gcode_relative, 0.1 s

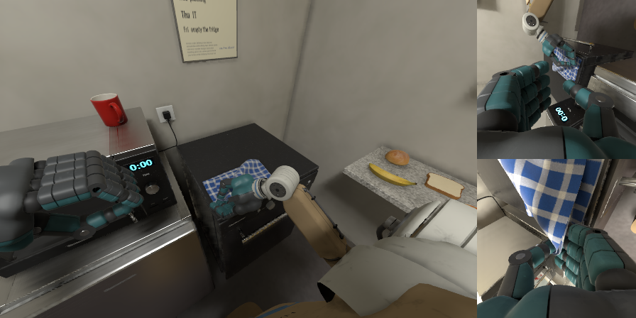R 447 -195 71, 61 39 -69, -77 9 -63, 0, tips 0 -12 180, 43 7 184, 14 7 184, -14 7 184, -43 7 184. L 391 49 310, 8 -85 -52, -10 51 -86, 26, tips 0 27 180, 43 -24 183, 14 -24 183, -14 -24 183, -43 -24 183. Head -31 39. Camera 95 -45 576, 66 -41 -63, -52 -85 0

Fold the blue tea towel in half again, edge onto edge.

T1 G91 G1 X-2.0 Y-0.6 Z-5.4 A-1.1 B0.4 C0.2 S0.0
T2 G91 G1 X0.0 Y0.0 Z0.0 A0.0 B0.0 C0.0 S26.4
